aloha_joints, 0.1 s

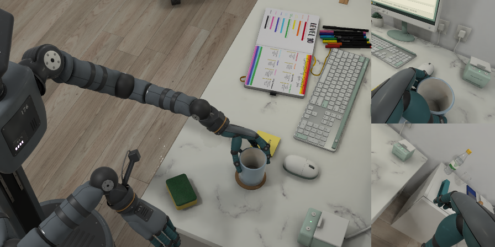R joints 79 29 -67 99 49 -92 60, 526 -71 200, 0 0 -100, 100 0 0, 96, tips 15 -12 123, 21 106 124, 4 106 125, -13 107 122, -28 104 102. L joints 35 34 -19 69 33 -40 67, 650 293 76, 53 -52 -67, -71 -71 0, 72, tips 15 -4 125, 21 -90 125, 4 -91 125, -12 -89 121, -28 -88 109. Torso joints 655. Camera 885 -581 1459, -28 54 -80, 90 43 -2
[0.613, 0.586, -0.327, 1.209, 0.580, -0.696, 1.175, 0.75, 0.015, -0.004, 0.125, 0.021, -0.090, 0.125, 0.004, -0.091, 0.125, -0.012, -0.089, 0.121, -0.028, -0.088, 0.109, 1.376, 0.507, -1.162, 1.724, 0.855, -1.604, 1.049, 1.00, 0.015, -0.012, 0.123, 0.021, 0.106, 0.124, 0.004, 0.106, 0.125, -0.013, 0.107, 0.122, -0.028, 0.104, 0.102, 0.655]

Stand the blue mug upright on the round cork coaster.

[0.612, 0.589, -0.326, 1.213, 0.584, -0.700, 1.174, 0.76, 0.015, -0.004, 0.125, 0.021, -0.092, 0.125, 0.004, -0.092, 0.125, -0.012, -0.091, 0.121, -0.028, -0.090, 0.109, 1.376, 0.507, -1.161, 1.724, 0.855, -1.604, 1.049, 1.00, 0.015, -0.012, 0.123, 0.021, 0.106, 0.124, 0.004, 0.106, 0.125, -0.013, 0.107, 0.122, -0.028, 0.104, 0.102, 0.655]
